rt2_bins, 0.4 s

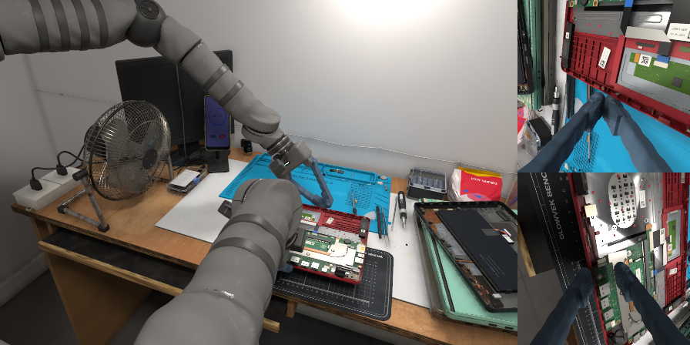R 605 71 69, 28 48 -83, 44 71 56, 27. L 752 238 61, 58 -41 -71, -61 36 -71, 0. Camera 441 -439 568, 18 85 -50, 98 -20 1

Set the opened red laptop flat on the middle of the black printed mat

0 128 105 113 128 127 131 204 128 105 112 129 127 130 255
